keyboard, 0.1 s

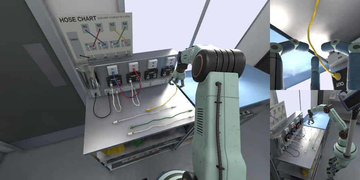R 326 549 609, 9 99 9, -47 -4 88, 28, tips 0 -22 132, 19 11 132, -19 11 132. Base. Head -15 45. Camera 696, 0 71 71, 100 0 0

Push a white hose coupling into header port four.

> a3 f4 s13 e7
